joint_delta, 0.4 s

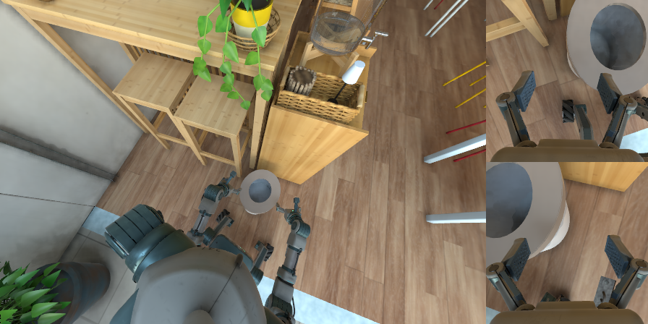R joints 16 4 -12 95 22 -59 154, 499 -95 369, 44 39 -81, 57 -82 -9, 96. L joints -4 -16 7 125 0 -68 161, 402 208 436, 52 -4 -86, -6 -100 1, 82. Torso joints 104. Base. Head 37 69. Camera 258 32 1360, 29 22 -93, 60 -80 0

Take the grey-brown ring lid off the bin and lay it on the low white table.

R543319510385199490620500 L603499515438428385545501 B500500500
